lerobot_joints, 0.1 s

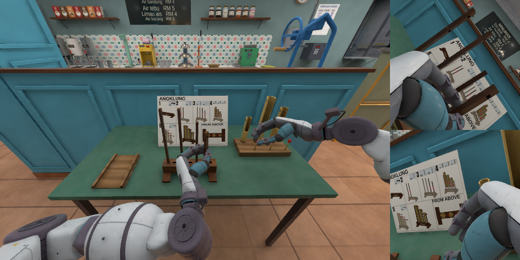R joints 61 72 -21 118 96 -43 46, 692 -260 198, -1 81 -59, 100 1 0, 26, tips 21 35 153, 30 82 154, 6 81 154. L joints 79 32 -78 139 141 95 -19, 625 -36 189, 79 -61 -1, -61 -79 -1, 5, tips 22 -45 153, 30 -71 154, 6 -70 154. Torso joints 288. Base. Head 0 33. Camera 265 0 517, 84 0 -55, 0 -100 0
{"right_j1.pos": 61.3, "right_j2.pos": 71.6, "right_j3.pos": -20.6, "right_j4.pos": 117.6, "right_j5.pos": 96.0, "right_j6.pos": -43.1, "right_j7.pos": 46.5, "right_grip.pos": 22, "right_thumb_x.pos": 21.5, "right_thumb_y.pos": 34.5, "right_thumb_z.pos": 153.0, "right_index_x.pos": 30.1, "right_index_y.pos": 81.6, "right_index_z.pos": 154.2, "right_middle_x.pos": 6.1, "right_middle_y.pos": 81.0, "right_middle_z.pos": 154.1, "left_j1.pos": 79.3, "left_j2.pos": 32.0, "left_j3.pos": -77.5, "left_j4.pos": 138.7, "left_j5.pos": 141.0, "left_j6.pos": 95.0, "left_j7.pos": -18.8, "left_grip.pos": 4, "left_thumb_x.pos": 21.6, "left_thumb_y.pos": -45.4, "left_thumb_z.pos": 152.7, "left_index_x.pos": 29.6, "left_index_y.pos": -70.6, "left_index_z.pos": 153.9, "left_middle_x.pos": 5.6, "left_middle_y.pos": -70.1, "left_middle_z.pos": 153.8, "t1.pos": 287.6, "forward.pos": 0.0, "left.pos": 0.0, "turn_left.pos": 0.0, "pan.pos": 0.1, "tilt.pos": 33.1}

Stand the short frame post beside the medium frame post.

{"right_j1.pos": 61.1, "right_j2.pos": 71.6, "right_j3.pos": -20.6, "right_j4.pos": 117.6, "right_j5.pos": 96.1, "right_j6.pos": -42.9, "right_j7.pos": 46.4, "right_grip.pos": 22, "right_thumb_x.pos": 21.6, "right_thumb_y.pos": 34.6, "right_thumb_z.pos": 153.0, "right_index_x.pos": 30.1, "right_index_y.pos": 81.5, "right_index_z.pos": 154.2, "right_middle_x.pos": 6.1, "right_middle_y.pos": 81.1, "right_middle_z.pos": 154.1, "left_j1.pos": 76.1, "left_j2.pos": 23.2, "left_j3.pos": -75.2, "left_j4.pos": 134.0, "left_j5.pos": 134.0, "left_j6.pos": 103.5, "left_j7.pos": -24.1, "left_grip.pos": 0, "left_thumb_x.pos": 23.2, "left_thumb_y.pos": -62.4, "left_thumb_z.pos": 147.3, "left_index_x.pos": 29.2, "left_index_y.pos": -59.3, "left_index_z.pos": 149.8, "left_middle_x.pos": 6.6, "left_middle_y.pos": -64.1, "left_middle_z.pos": 151.8, "t1.pos": 287.9, "forward.pos": 0.0, "left.pos": 0.0, "turn_left.pos": 0.0, "pan.pos": 0.1, "tilt.pos": 33.1}
